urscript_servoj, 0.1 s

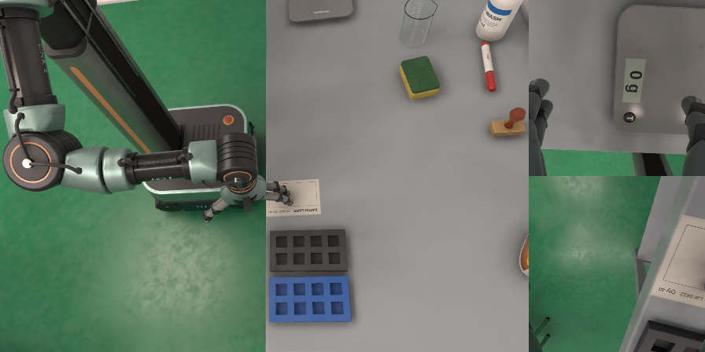R joints -10 56 96 54 -90 -10, 360 -509 863, -10 -3 -99, 96 26 -11, 126, tips 0 -91 134, 12 91 135, -12 91 135. L joints 27 0 86 0 -113 90, 544 237 916, 0 0 -100, 0 -100 0, 126, tips 0 75 145, 12 -74 147, -12 -74 147. Torso joints 780. Camera 522 -800 1682, -14 41 -90, 99 0 -15
servoj([-0.1664, 0.9784, 1.6751, 0.9451, -1.5681, -0.1777]) # right
rq_move(0) # right
set_thumb([0.000, -0.091, 0.134]) # right
set_index([0.012, 0.091, 0.135]) # right
set_middle([-0.012, 0.091, 0.135]) # right
servoj([0.4646, -0.0002, 1.5053, -0.0011, -1.9700, 1.5702]) # left
rq_move(0) # left
set_thumb([0.000, 0.075, 0.145]) # left
set_index([0.012, -0.074, 0.147]) # left
set_middle([-0.012, -0.074, 0.147]) # left
set_torso([0.780])

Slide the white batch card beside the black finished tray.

servoj([-0.1507, 0.9846, 1.6280, 0.9503, -1.5644, -0.2120]) # right
set_thumb([0.000, -0.092, 0.134]) # right
set_index([0.012, 0.089, 0.136]) # right
set_middle([-0.012, 0.089, 0.137]) # right
servoj([0.4654, -0.0013, 1.5046, -0.0029, -1.9705, 1.5699]) # left
